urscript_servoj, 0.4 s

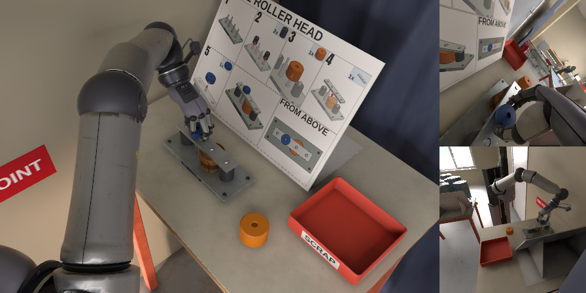R joints 126 -13 4 58 -20 -95 140, 539 -129 87, 0 0 -100, -57 -82 0, 35, tips 13 14 105, 20 62 106, 5 62 105, -8 34 55. Torso joints 664. Base. Camera -60 -356 747, 64 19 -75, 28 -96 0
servoj([2.1939, -0.2205, 0.0641, 1.0115, -0.3551, -1.6507, 2.4351])
rq_move(145)
set_thumb([0.013, 0.014, 0.105])
set_index([0.020, 0.062, 0.106])
set_middle([0.005, 0.062, 0.105])
set_ring([-0.008, 0.034, 0.055])
set_torso([0.664])
set_base([0.000, 0.000, 0.0000])

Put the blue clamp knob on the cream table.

servoj([2.5031, -0.1324, 0.2421, 1.5881, -0.8278, -1.0328, 1.9869])
rq_move(204)
set_thumb([0.014, 0.036, 0.100])
set_index([0.019, 0.051, 0.104])
set_middle([0.005, 0.053, 0.102])
set_ring([-0.008, 0.034, 0.052])
set_torso([0.665])
set_base([0.000, 0.000, 0.0002])
